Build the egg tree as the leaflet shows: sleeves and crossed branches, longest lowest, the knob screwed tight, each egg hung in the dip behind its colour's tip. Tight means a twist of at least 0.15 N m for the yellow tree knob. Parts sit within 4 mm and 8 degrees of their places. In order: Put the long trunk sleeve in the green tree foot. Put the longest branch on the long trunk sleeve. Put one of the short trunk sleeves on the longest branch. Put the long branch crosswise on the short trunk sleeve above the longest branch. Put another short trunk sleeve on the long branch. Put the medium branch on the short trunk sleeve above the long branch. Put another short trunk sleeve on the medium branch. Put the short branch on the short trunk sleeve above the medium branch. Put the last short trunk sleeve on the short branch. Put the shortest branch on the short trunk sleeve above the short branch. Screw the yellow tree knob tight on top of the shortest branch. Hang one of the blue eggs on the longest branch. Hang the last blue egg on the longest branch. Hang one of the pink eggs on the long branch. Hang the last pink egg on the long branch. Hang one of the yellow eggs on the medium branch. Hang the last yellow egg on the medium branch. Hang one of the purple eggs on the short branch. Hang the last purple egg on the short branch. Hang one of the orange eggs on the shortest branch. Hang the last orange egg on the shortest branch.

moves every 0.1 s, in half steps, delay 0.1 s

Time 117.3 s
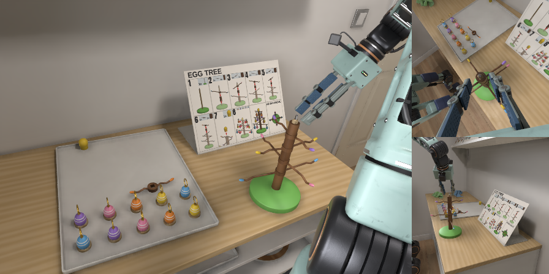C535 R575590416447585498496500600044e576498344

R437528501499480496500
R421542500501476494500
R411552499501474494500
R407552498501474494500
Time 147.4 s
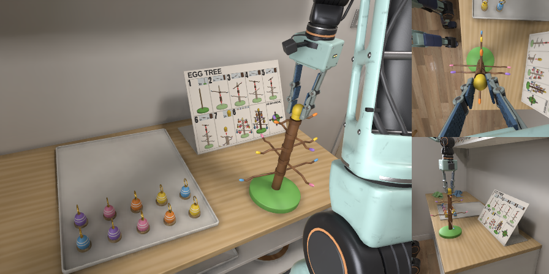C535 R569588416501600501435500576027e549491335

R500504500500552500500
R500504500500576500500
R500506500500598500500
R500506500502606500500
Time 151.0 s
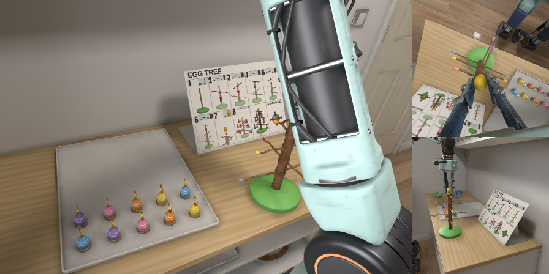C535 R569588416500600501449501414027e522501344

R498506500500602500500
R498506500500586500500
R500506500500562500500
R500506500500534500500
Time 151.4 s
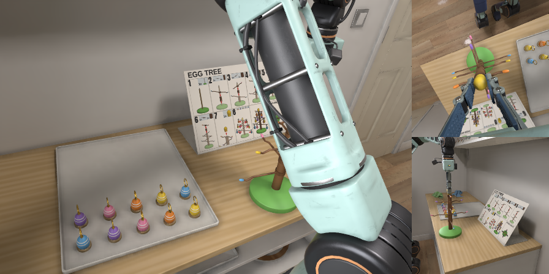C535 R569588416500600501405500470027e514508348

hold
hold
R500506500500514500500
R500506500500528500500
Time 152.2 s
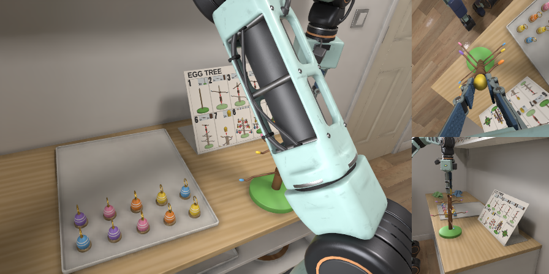C535 R569588416500600501400500507027e511511350

R500506500500516500500
hold
hold
R500506500500508500500
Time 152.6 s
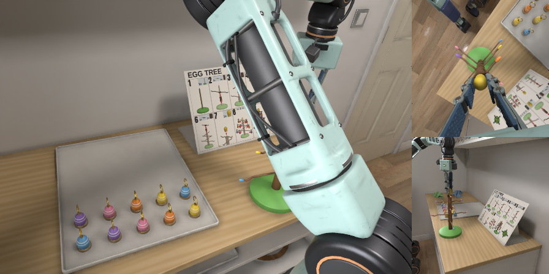C535 R569588416500600501402500519027e509513351

R500506500500518500500
R500506500500522500500
R500506500500520500500
R500506500500512500500
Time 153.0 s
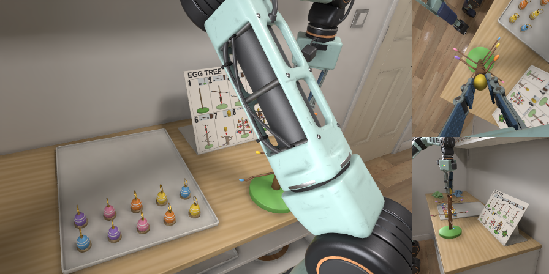C535 R569588416500600501404500527027e508514352

hold
R500506500500502500500
hold
R500506500500502500500
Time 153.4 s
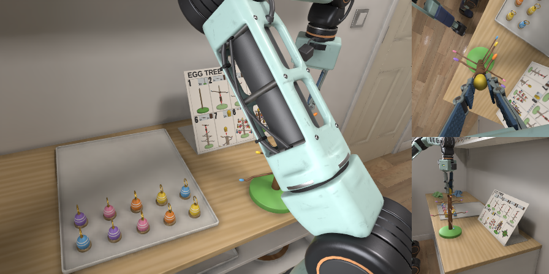C535 R569588416500600501406500534027e508515352

R500506500500510500500
R500506500500518500500
R500506500500520500500
R500506500500520500500
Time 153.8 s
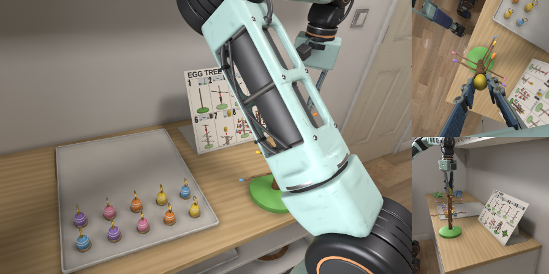C535 R569588416500600501409500541027e507516352

hold
R500506500500504500500
hold
hold
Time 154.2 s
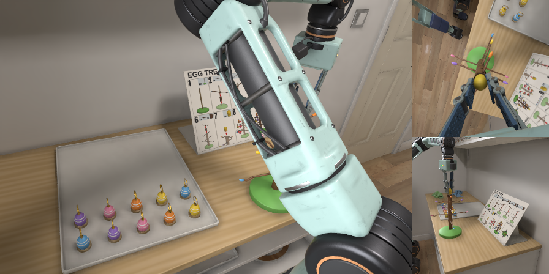C535 R569588416501600501413500549027e506517353

R500500500
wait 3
R500504500500494500515
R500506500500484500513
R500506500500466500500
R500502500500448500500
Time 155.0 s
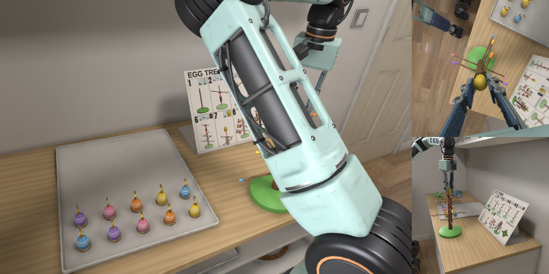C535 R569589416500600501410500544034e507516353

R500498500500430500500
R500498500500418500500
R500500500500412500500
R500500500500410500500e529472484
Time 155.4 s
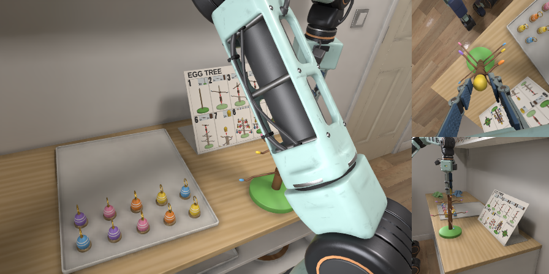C535 R569589416500600501400500503041e511510349

R500500500500412500500
R500500500500414500500
R500498500500424500500
R500498500500444500500
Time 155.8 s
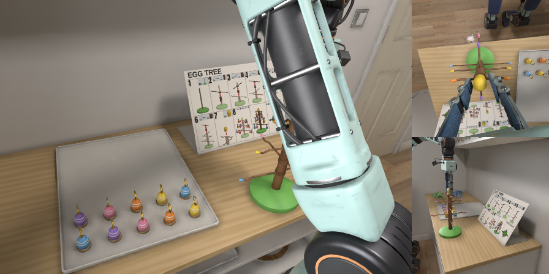C535 R569589416500600501425501434041e518504345

R500500500500468500500
hold
hold
R500500500500502500460
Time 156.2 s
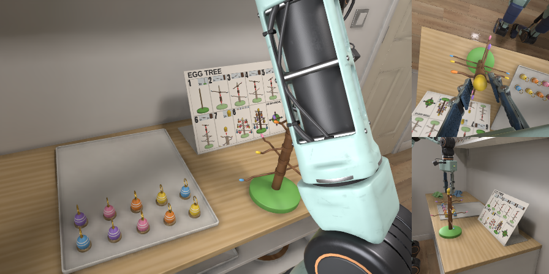C535 R569589416500600501446501416041e521501344

hold
hold
hold
R498500500
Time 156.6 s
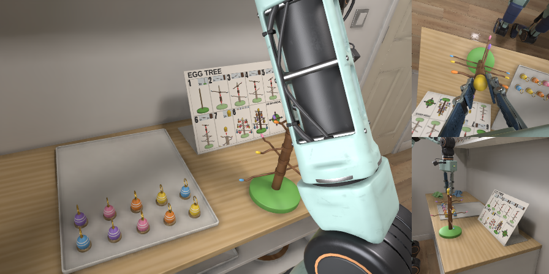C535 R569589416500600501445501417028e521501344

hold
hold
hold
R498500500500508500500
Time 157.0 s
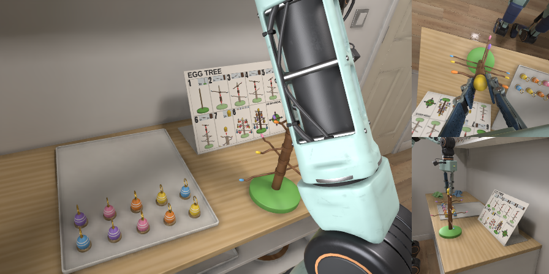C535 R569589416500600501445501417027e521501344

R498500500500518500500
R498500500500520500500
R498500500500520500500
hold
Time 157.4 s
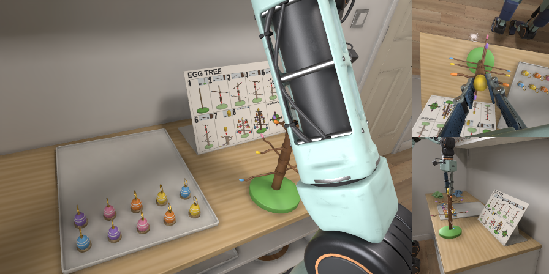C535 R569589416500600501437501423027e520502344

R500500500500504500500
hold
hold
R498500500500506500500
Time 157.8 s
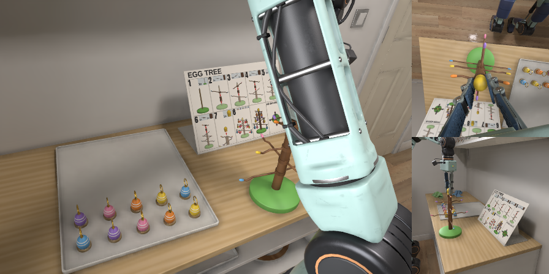C535 R569589416500600501432501426027e520503345

R498500500500516500500
R498500500500534500500
R498500500500552500500e476520513
R500500500500566500500
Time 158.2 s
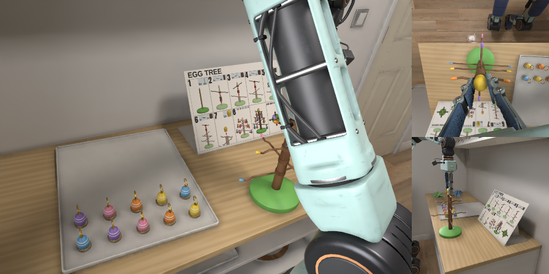C535 R569589416500600501423501436027e518504345

R500500500500576500500
R500500500500570500500
R500500500500556500500
R500500500500532500500
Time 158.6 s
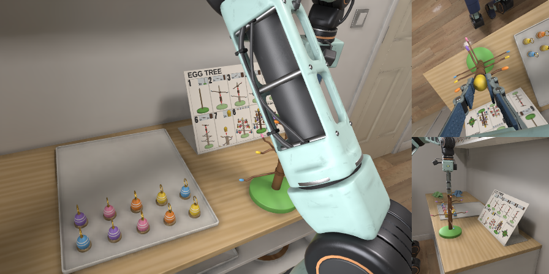C535 R569589416500600501402500483027e513509349

hold
hold
R500500500500492500515
R500500500500484500513
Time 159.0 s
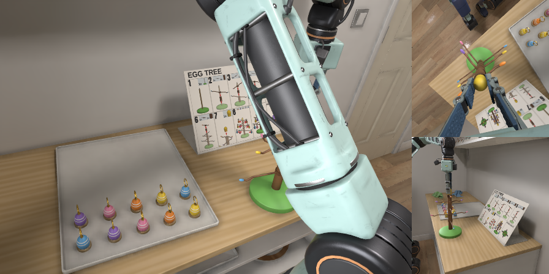C535 R569589416500600501400500497027e511510349

R500500500500466500500
R500500500500448500500
R500500500500426500500e522478485
R500500500500408500500
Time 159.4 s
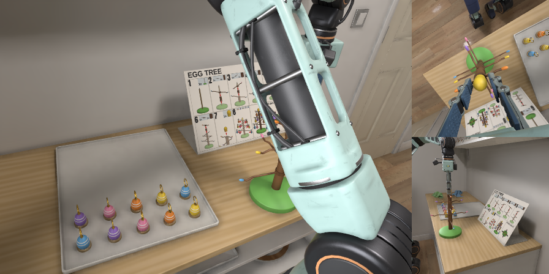C535 R569589416500600501404500472040e514508348

R500500500500400500500
R500498500500398500500
R500498500500400500500
R500500500500400500500e533476485
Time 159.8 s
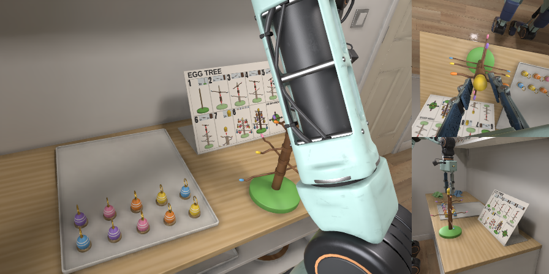C535 R569589416500600501439501421040e522501344

R500500500500400500500
R498500500500400500500
R500498500500400500500
R500498500500400500500
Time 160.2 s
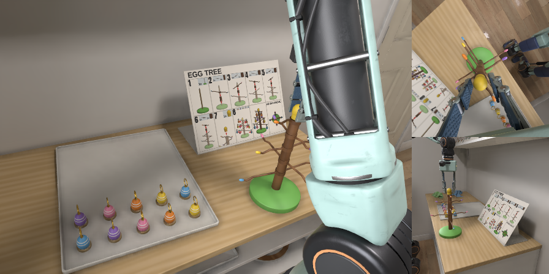C535 R569589416500600501520501402040e529496340

R500500500500398500500
R500500500500400500500e523492493
R500500500500400500500
R500500500500398500500
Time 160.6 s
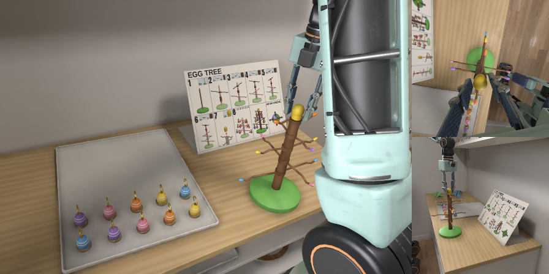C535 R569589416500600501582500443040e536494338

R502500500500398500500
R500500500500400500500
R500500500498398500500
R500500500498398500500
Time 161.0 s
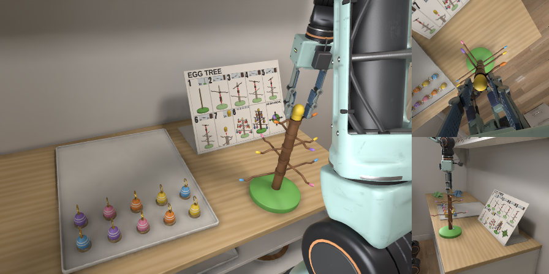C535 R569589416500600501599500516040e541492337

R500500500500400500500
R500500500500400500500
R500500500500400500500e509498497
R500500500500400500500
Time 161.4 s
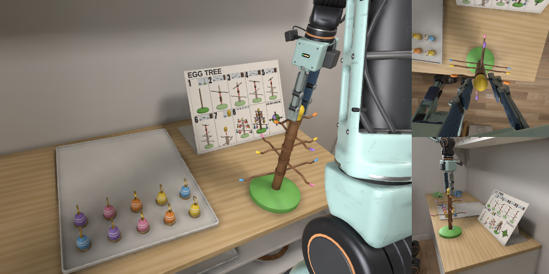C535 R569589416500600501568499574040e545491336

R498500500500400500500
R500500500500402500500
R500500500500418500500
R500500500500440500500
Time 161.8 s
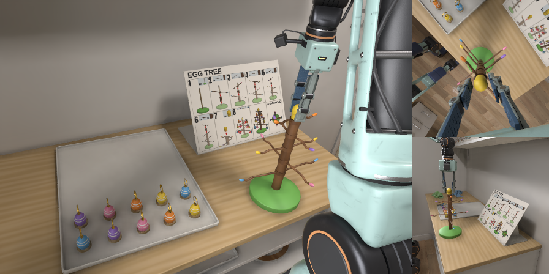C535 R569589416500600501489499599040e548491336

R500500500500468500500
hold
hold
R500500500500508500460
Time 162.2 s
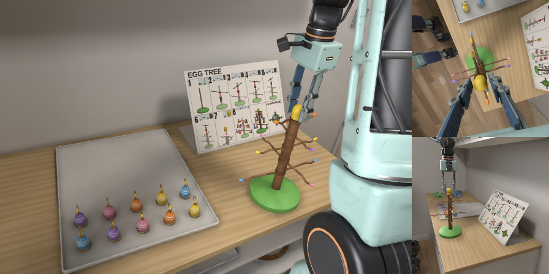C535 R569589416500600501462499592040e549491335

R500500500500516500500
R500500500500534500500
R500500500500554500500
R500500500500578500500
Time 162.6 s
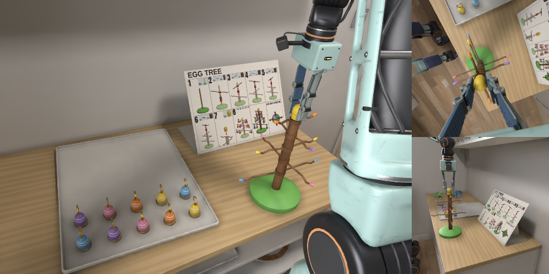C535 R569589416500600501475499597028e548491335

R500500500500598500500
R500500500500606500500e479504503
R500500498500606500500
R500500498500608500500
